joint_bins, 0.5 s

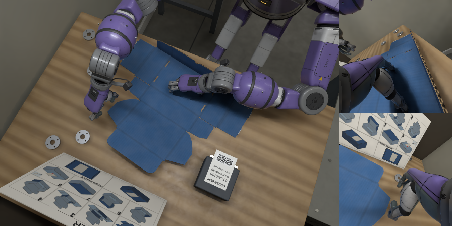R joints 102 33 -53 61 49 -81 30, 685 -275 905, -17 3 -99, 97 -20 -17, 27, tips 16 18 107, 16 77 107, 6 44 75, -10 40 66. L joints 84 23 -69 105 60 -63 0, 444 -87 814, -2 -4 -100, -30 95 -3, 96, tips 15 12 123, 21 -104 125, 3 -109 124, -13 -107 122. Torso joints 367. Base. Camera 815 70 1792, -24 -16 -96, -53 85 -1

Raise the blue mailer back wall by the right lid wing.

128 128 128 128 128 128 128 72 128 128 128 128 128 128 128 128 128 128 128 128 129 127 129 124 122 126 136 238 128 128 128 128 128 128 129 131 129 128 128 128 128 123 145 117
